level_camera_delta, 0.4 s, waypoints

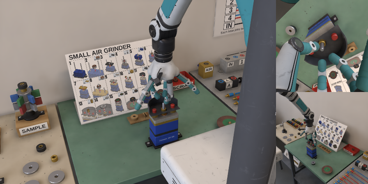R 60 575 883, 0 100 0, -36 0 93, 28, tips 0 -22 146, 111 -36 130, 13 18 146, -13 18 146, -112 -36 129. Base. Camera 775, -3 53 85, 100 5 0

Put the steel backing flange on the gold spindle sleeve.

R500488500500500500500t500500500i502500499m499500500r500501500l500500500
